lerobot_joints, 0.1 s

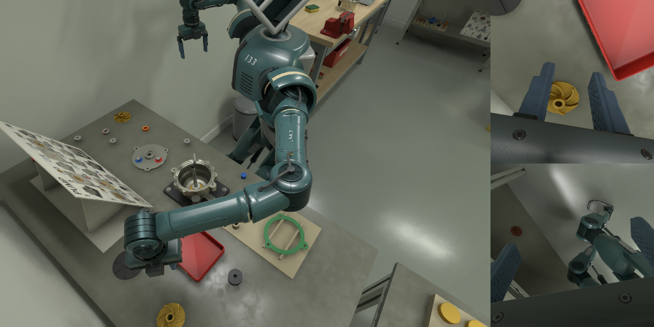R joints 61 102 -48 135 -77 95 -79, 267 -375 180, 0 0 -100, -91 -42 0, 110. L joints 108 74 -115 73 -82 84 86, 449 547 110, -1 -2 -100, -100 5 0, 35. Torso joints 407. Base. Camera 337 782 777, -19 -60 -77, -97 23 6
{"right_j1.pos": 60.8, "right_j2.pos": 101.7, "right_j3.pos": -48.3, "right_j4.pos": 135.1, "right_j5.pos": -76.7, "right_j6.pos": 95.0, "right_j7.pos": -78.7, "right_grip.pos": 100, "left_j1.pos": 108.1, "left_j2.pos": 73.5, "left_j3.pos": -115.2, "left_j4.pos": 73.2, "left_j5.pos": -81.9, "left_j6.pos": 84.4, "left_j7.pos": 85.5, "left_grip.pos": 32, "t1.pos": 407.2, "forward.pos": 0.0, "left.pos": 0.0, "turn_left.pos": 0.0}

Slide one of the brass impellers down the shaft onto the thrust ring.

{"right_j1.pos": 60.8, "right_j2.pos": 101.7, "right_j3.pos": -48.3, "right_j4.pos": 135.1, "right_j5.pos": -76.8, "right_j6.pos": 95.0, "right_j7.pos": -78.7, "right_grip.pos": 100, "left_j1.pos": 103.2, "left_j2.pos": 69.9, "left_j3.pos": -115.8, "left_j4.pos": 57.7, "left_j5.pos": -78.1, "left_j6.pos": 81.4, "left_j7.pos": 85.1, "left_grip.pos": 32, "t1.pos": 407.4, "forward.pos": 0.1, "left.pos": 0.0, "turn_left.pos": 0.0}
